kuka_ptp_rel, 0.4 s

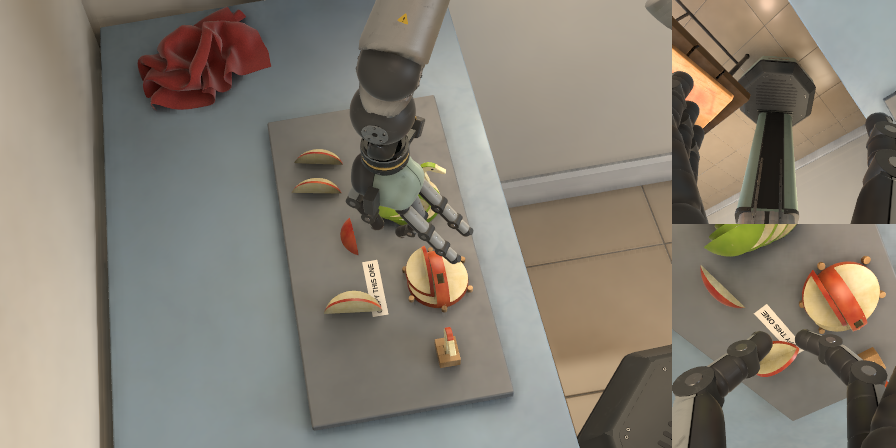R joints 6 121 -50 120 -38 9 8, 275 -558 113, 2 1 -100, -18 98 1, 17, tips 0 -18 145, 23 100 131, 0 16 147, -23 100 131. L joints 126 7 -107 95 -75 35 -93, 485 -19 333, 0 0 -100, 0 -100 0, 126, tips 0 76 145, 23 -74 147, 0 -74 147, -23 -74 147. Torso joints 780. Base. Camera 883 -119 1270, -41 -36 -84, -57 82 -8

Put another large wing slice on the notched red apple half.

R: PTP_REL {A1 -2.16, A2 -3.89, A3 7.20, A4 -4.87, A5 -5.52, A6 1.65, A7 15.14}
L: PTP_REL {A1 0.16, A2 0.09, A3 0.07, A4 0.04, A5 -0.09, A6 0.14, A7 -0.05}
SET_torso({t1 -1.4})
